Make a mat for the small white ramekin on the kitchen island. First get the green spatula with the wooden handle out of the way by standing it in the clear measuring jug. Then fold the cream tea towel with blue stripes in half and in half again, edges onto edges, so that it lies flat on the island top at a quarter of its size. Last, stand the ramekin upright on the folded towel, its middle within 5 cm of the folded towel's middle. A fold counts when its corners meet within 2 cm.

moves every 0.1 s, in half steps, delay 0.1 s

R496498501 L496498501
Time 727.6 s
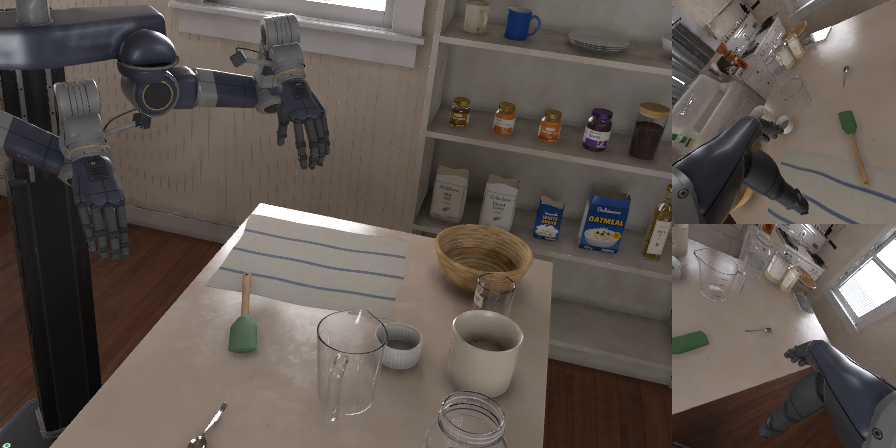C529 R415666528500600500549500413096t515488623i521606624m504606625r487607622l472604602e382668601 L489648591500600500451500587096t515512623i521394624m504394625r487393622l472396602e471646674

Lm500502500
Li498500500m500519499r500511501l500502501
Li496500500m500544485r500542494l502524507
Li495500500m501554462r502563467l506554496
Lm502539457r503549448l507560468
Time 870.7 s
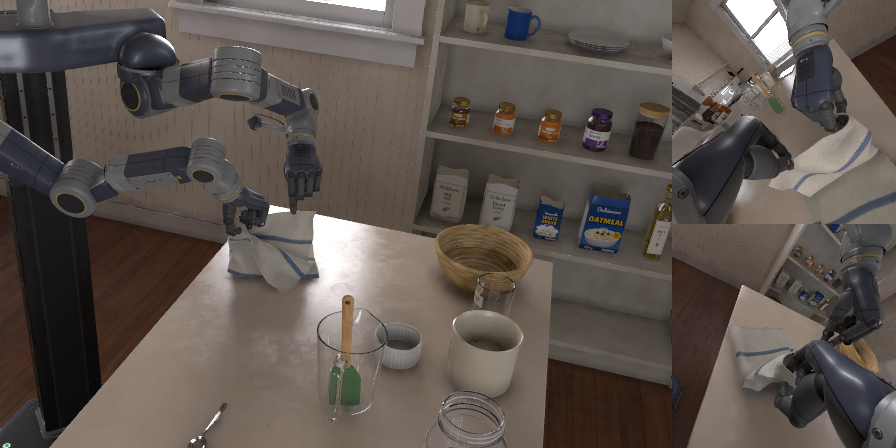C529 R464698591499600500563501578000t518538606i519551608m506545562r490543556l478542551e382674586 L490686605502597474490526596000t515459626i516446626m506455563r490457556l478458551e460609586

R496478495 L499472473e473494476
R497482491 L500474468e472500474
R498492482 L500486464
R499502473 L502502461
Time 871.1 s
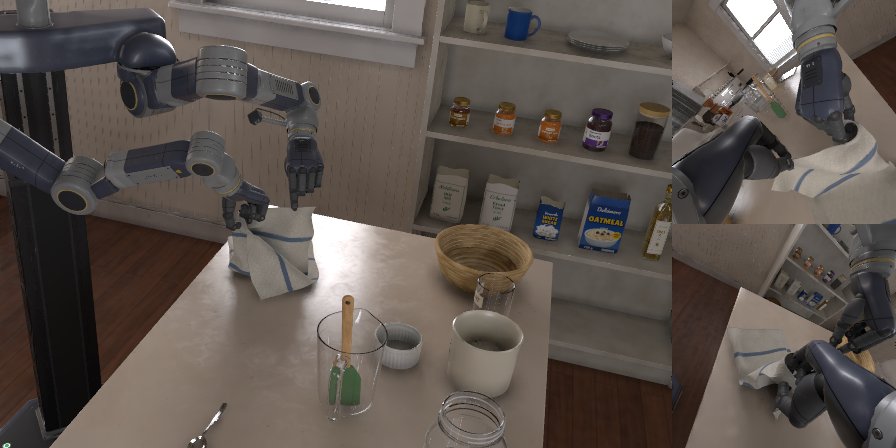C529 R464694589499600499563501578000t518538606i519551608m506545562r490543556l478542551e383672586 L491681598502597474490526596000t515459626i516446626m506455563r490457556l478458551e454608582

R500510470 L500510464
R501514472 L500510468
R499512477 L499508477
R497506486 L499504485
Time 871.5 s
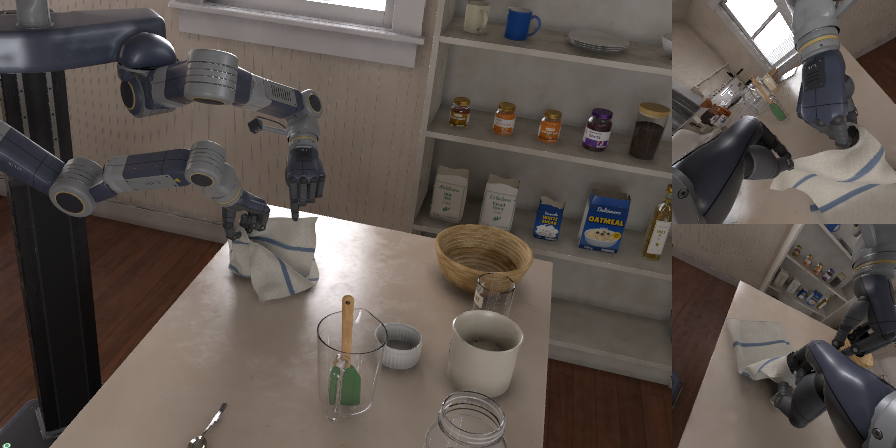C529 R465696583499600500563501578000t518538606i519551608m506545562r490543556l478542551e383671582 L492683590502597474490526596000t515459626i516446626m506455563r490457556l478458551e449608578

L498500494
R498498501499502498500
hold
R496500501
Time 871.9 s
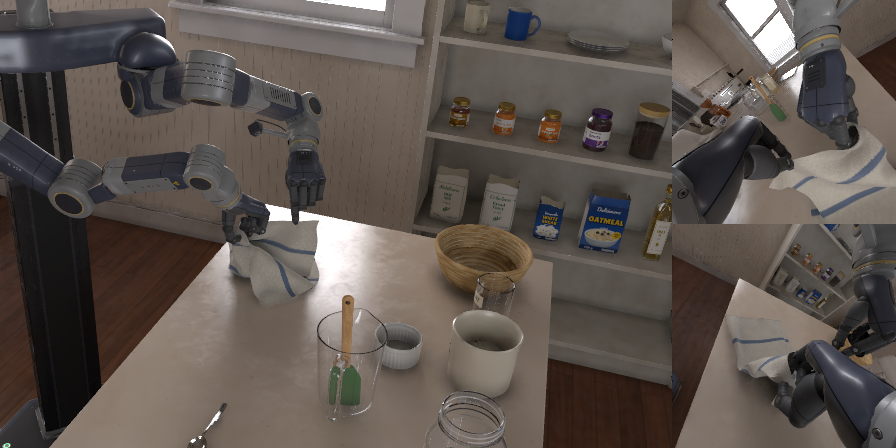C529 R465697581500600500563501578000t518538606i519551608m506545562r490543556l478542551e383672581 L492684589502597474490526596000t515459626i516446626m506455563r490457556l478458551e448609577

hold
hold
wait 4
R496498512 L495498510
R494496525500498500500 L495498523
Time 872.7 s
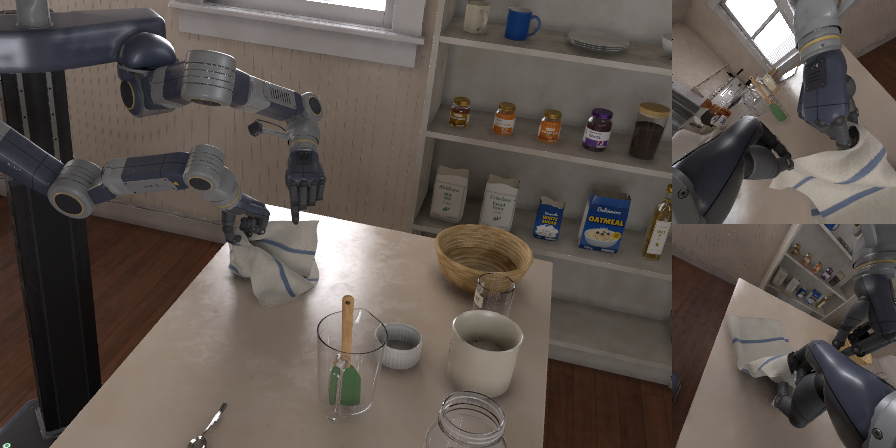C529 R465697581500600499563501578000t518538606i519551608m506545562r490543556l478542551e383672581 L492684589502596474490526596000t515459626i516446626m506455563r490457556l478458551e448609577

R492496545 L493500542497500499500e531504521
R490496563 L491502560496500499500e545508531
R489500572498498501500 L491506571494500500500e555510542
R489504572499498503500 L491514577493500498500e561508555
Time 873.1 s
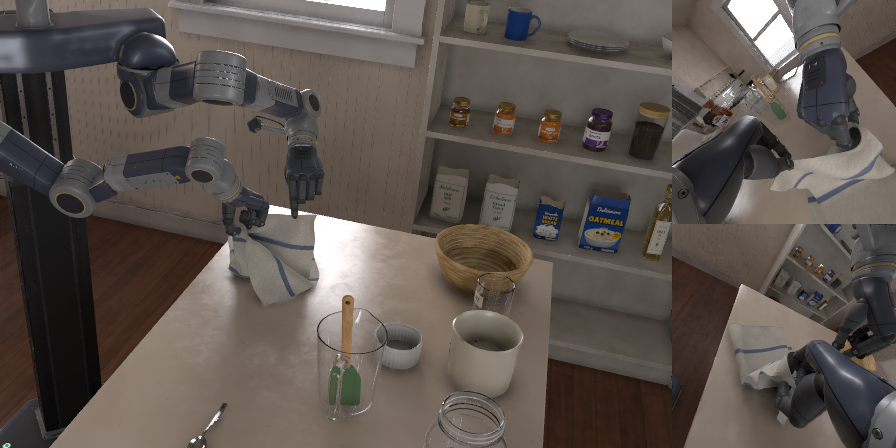C529 R464696591500600499562501578000t518538606i519551608m506545562r490543556l478542551e382674586 L491684597503596472490528595000t515459626i516446626m506455563r490457556l478458551e455610581

R491510565499498503500 L492520575491500499500e565514566
R490516558497496503500 L492526570489500499500e563526567
R490522552 L492532564491500499500e556536563
R490528546498496501500 L492538558491500499500e549530568
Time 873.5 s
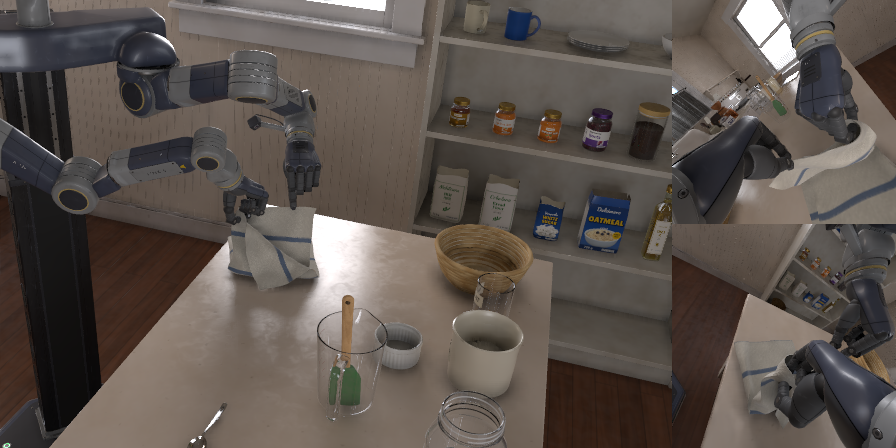C529 R462699605498600497561504579000t518538606i519551608m506545562r490543556l478542551e380676593 L490688613504594465490535593000t515459626i516446626m506455563r490457556l478458551e468613595

R492532539498496501500 L492542551491500499500e542526574
R493534534498496501500 L493544547491500499500e537530570
R495532527498498501500 L495546540491500499500e530534564
R495532521496498501500 L497546533491500499500e525538559
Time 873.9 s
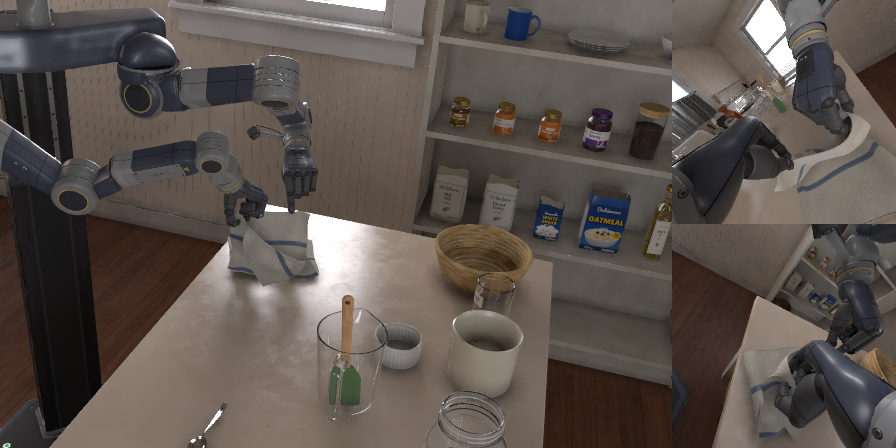C529 R461706614497600496558506581000t518538606i519551608m506545562r490543556l478542551e378679596 L488698625505591459490542590000t515459626i516446626m506455563r490457556l478458551e478620611

R493534517497496503500 L495544529494500500500e519544549
R495532516 L496544525494500500500e514542542
R496532512500498500500 L496540518493500498500e510538537
R497528510498498501500 L496534514e507534532
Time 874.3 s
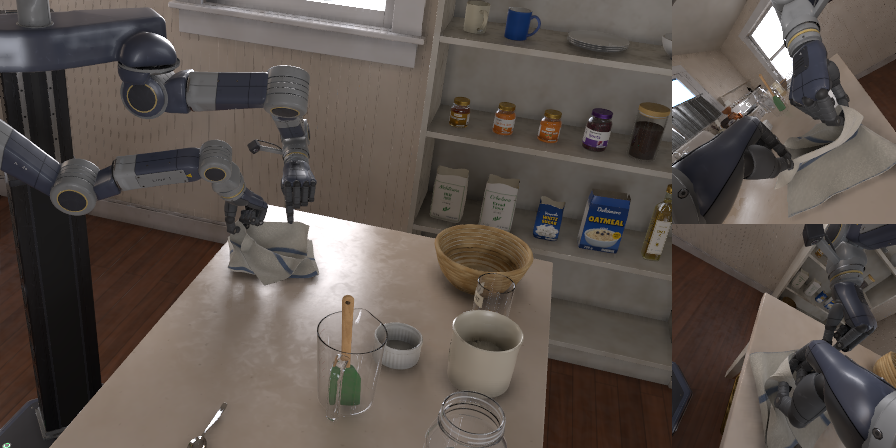C529 R460714618495600494557508582000t518538606i519551608m506545562r490543556l478542551e376680598 L488708631505588453490547587000t515459626i516446626m506455563r490457556l478458551e482629622

R496520506 L496524508497500499500
R497512503 L497514503
L496506501
hold
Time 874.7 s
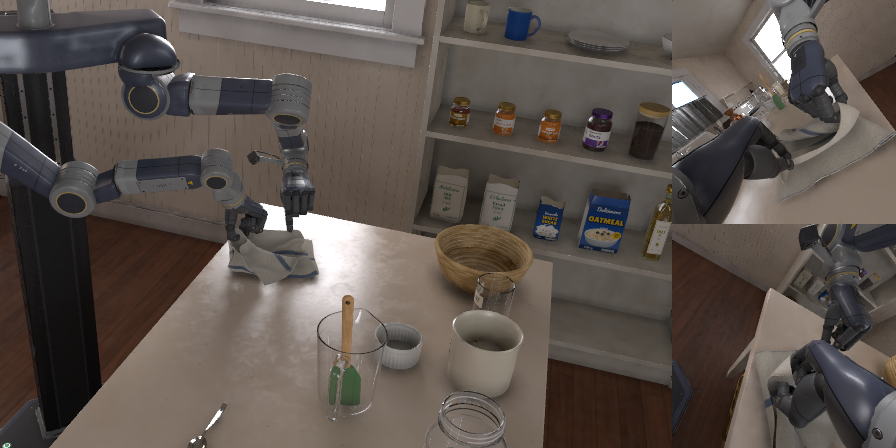C529 R460719619495600493556509582000t518538606i519551608m506545562r490543556l478542551e376681598 L488714633505587450491550586000t515459626i516446626m506455563r490457556l478458551e483634626

hold
hold
R498498501 L501492502495494498500
R503498501 L506486504489488498500e502488531
